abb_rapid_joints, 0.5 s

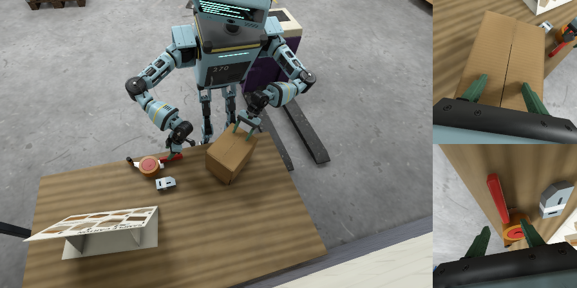R joints 94 60 -90 100 59 -97 -45, 467 -445 100, -3 -47 -88, 100 -5 -1, 63. L joints 99 20 -84 102 61 -62 32, 518 -59 204, 37 -48 -80, -80 -61 0, 72. Torso joints 455. Base. Camera 1080 -409 1115, -50 19 -84, 28 96 5
T_ROB_R: MoveAbsJ [93.9,59.9,-89.9,100.3,59.5,-97.5,-44.9], vmax, fine, tool0;
T_ROB_R: g_MoveTo 62.5;
T_ROB_L: MoveAbsJ [99.4,20.2,-84.1,101.8,61.2,-61.5,32.2], vmax, fine, tool0;
T_ROB_L: g_MoveTo 71.7;
Set_torso [454.6];
Set_base [0.0,0.0,0.0];

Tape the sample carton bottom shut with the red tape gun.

T_ROB_R: MoveAbsJ [86.5,58.2,-91.8,92.3,54.8,-87.6,-46.0], vmax, fine, tool0;
T_ROB_R: g_MoveTo 55.5;
T_ROB_L: MoveAbsJ [98.8,19.7,-84.8,100.5,61.3,-61.3,31.5], vmax, fine, tool0;
T_ROB_L: g_MoveTo 71.6;
